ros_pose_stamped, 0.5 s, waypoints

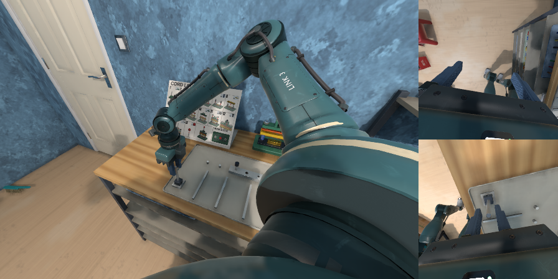R 461 -220 919, 0 0 -100, 44 -90 0, 30. L 365 301 1076, 17 3 -98, 17 -99 0, 110. Base. Head -42 38. Camera 93 -58 1357, 58 -53 -62, -67 -74 0
right_pose: {position: {x: 0.4606, y: -0.2201, z: 0.9192}, orientation: {x: -0.974, y: -0.225, z: 0.001, w: 0.000}}
right_gripper: {position: 0.0298}
left_pose: {position: {x: 0.3648, y: 0.3006, z: 1.0764}, orientation: {x: -0.993, y: -0.085, z: -0.086, w: 0.008}}
left_gripper: {position: 0.1095}
base: {forward: 0.0000, left: 0.0000, turn_left: 0.000}
head: {pan: -0.734, tilt: 0.666}

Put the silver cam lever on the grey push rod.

right_pose: {position: {x: 0.4590, y: -0.2215, z: 0.8823}, orientation: {x: -0.974, y: -0.225, z: 0.000, w: 0.000}}
head: {pan: -0.732, tilt: 0.666}
